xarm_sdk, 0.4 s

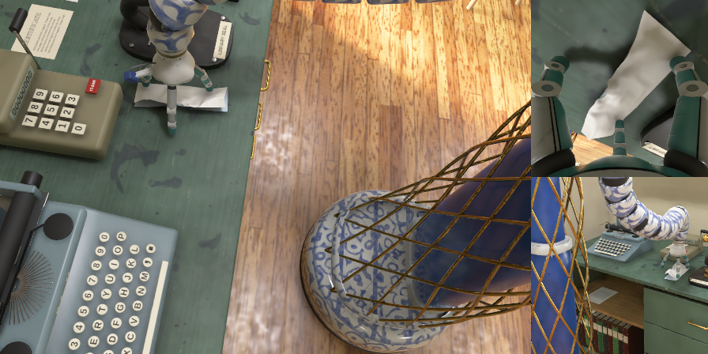R 736 -111 798, -1 7 -100, 11 -99 -7, 142, tips 0 -82 146, 71 41 146, -71 41 146. Camera 575 457 1664, -6 -43 -90, -99 -11 12
arm.set_servo_cartesian([736.4, -111.4, 797.8, -176.0, 0.2, 6.3])
arm.set_gripper_position(850)
arm.move_thumb(0.0, -82.0, 146.4)
arm.move_index(70.8, 41.0, 146.4)
arm.move_middle(-71.3, 41.5, 146.4)

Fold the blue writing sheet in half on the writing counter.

arm.set_servo_cartesian([744.9, -110.6, 822.5, -176.0, 0.1, 6.3])
arm.move_thumb(0.0, -82.0, 146.2)
arm.move_index(71.3, 40.9, 146.6)
arm.move_middle(-71.4, 40.5, 146.4)
